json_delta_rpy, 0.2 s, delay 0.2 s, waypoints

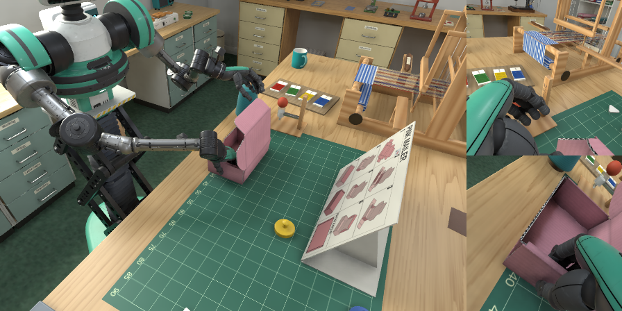R 541 41 910, -1 0 -100, -11 99 0, 3, tips 15 49 122, 21 68 125, 4 68 125, -12 67 121, -28 88 110. L 524 284 1095, 74 -3 -68, -18 -97 -15, 51, tips 15 -14 124, 21 -79 126, 4 -81 125, -12 -79 122, -27 -79 110. Base. Camera 963 -591 1615, -39 66 -64, 85 53 3

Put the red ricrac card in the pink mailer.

{"right": {"position": {"x": 0.4, "y": 0.2, "z": 0.0}, "rotation": {"roll": 0.6, "pitch": -0.1, "yaw": -0.1}, "grip": 0.00, "thumb": {"thumb_x": 5.7, "thumb_y": 36.1, "thumb_z": -24.9}, "index": {"index_x": -0.9, "index_y": -22.7, "index_z": -7.8}, "middle": {"middle_x": 0.5, "middle_y": -7.3, "middle_z": -1.7}, "ring": {"ring_x": 0.5, "ring_y": -6.7, "ring_z": -2.1}, "little": {"little_x": 0.1, "little_y": 0.0, "little_z": 0.0}}, "left": {"position": {"x": -8.4, "y": 20.7, "z": 3.4}, "rotation": {"roll": 5.3, "pitch": 7.8, "yaw": -13.3}, "grip": 0.65, "thumb": {"thumb_x": 0.1, "thumb_y": 6.3, "thumb_z": 0.3}, "index": {"index_x": 0.0, "index_y": -5.9, "index_z": -0.1}, "middle": {"middle_x": 0.2, "middle_y": -4.7, "middle_z": 0.0}, "ring": {"ring_x": -0.2, "ring_y": -6.9, "ring_z": -0.1}, "little": {"little_x": -0.5, "little_y": -8.5, "little_z": -1.0}}}
